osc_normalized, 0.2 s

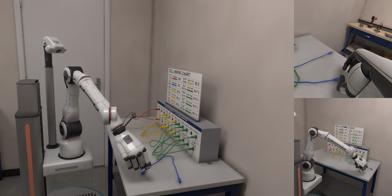R 362 -521 47, 36 7 -93, 19 -98 0, 9, tips 24 45 154, 25 88 156, 9 61 105, -14 57 93, -31 56 85. Base. Camera 16 -1390 573, 37 91 -20, 93 -37 4

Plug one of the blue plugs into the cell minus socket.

[0.003, 0.006, 0.003, -0.003, -0.001, -0.109, 0.88, 0.000, 0.000, 0.000, 0.000, 0.000, 0.000, 0.000, 0.000, 0.000, 0.000, 0.000, 0.000, 0.000, 0.000, 0.000, 0.000, 0.000, 0.000]
